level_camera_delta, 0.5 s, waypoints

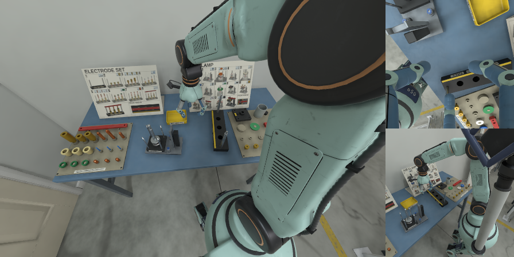R -8 432 408, -1 100 -1, 78 1 63, 63, tips 0 -40 146, 35 19 147, -34 19 146. Base. Head -24 54. Camera 1520, 0 81 58, 100 0 0

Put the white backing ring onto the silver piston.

R693512533500537499501t500500500i500500500m500500500 B500500500
